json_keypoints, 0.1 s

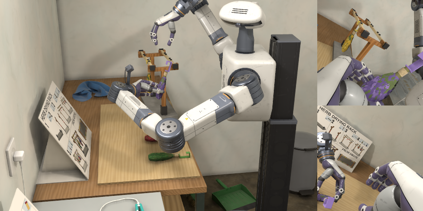R 388 -66 424, 9 2 -100, 99 5 10, 40, tips 15 20 124, 21 75 126, 4 74 125, -13 75 122, -28 77 109. L 406 -4 234, -92 -26 -28, -27 96 -1, 42, tips 17 -14 125, 21 -71 125, 4 -71 124, -13 -89 122, -28 -91 109. Base. Camera 336 1700 827, 4 -93 -37, -100 -4 -2
{"right": {"points": [377.0, -68.6, 543.3, 358.8, -67.2, 421.0, 418.0, -64.2, 426.8], "thumb": [15.2, 19.8, 124.2], "index": [21.0, 74.6, 125.7], "middle": [3.6, 74.2, 125.5], "ring": [-12.9, 75.2, 122.0], "little": [-27.7, 77.0, 109.5]}, "left": {"points": [516.4, 26.8, 267.3, 397.3, 25.8, 233.3, 413.8, -34.2, 234.1], "thumb": [17.3, -13.6, 125.5], "index": [21.0, -70.5, 124.9], "middle": [3.5, -71.1, 124.1], "ring": [-12.5, -88.9, 122.1], "little": [-27.6, -91.1, 108.6]}, "base": [0.0, 0.0, 0.000]}

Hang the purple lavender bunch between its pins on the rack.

{"right": {"points": [371.7, -57.2, 547.3, 352.9, -55.9, 425.1, 412.5, -52.5, 430.7], "thumb": [14.6, 20.4, 124.2], "index": [21.0, 75.2, 125.6], "middle": [3.5, 74.1, 125.5], "ring": [-12.9, 75.0, 122.0], "little": [-27.7, 76.8, 109.5]}, "left": {"points": [521.8, -2.9, 268.6, 401.0, -14.1, 253.0, 414.4, -59.4, 253.3], "thumb": [17.0, -23.1, 124.6], "index": [21.0, -67.0, 124.2], "middle": [3.8, -66.1, 122.5], "ring": [-12.6, -88.8, 122.1], "little": [-27.5, -90.7, 108.2]}, "base": [0.0, 0.1, 0.000]}
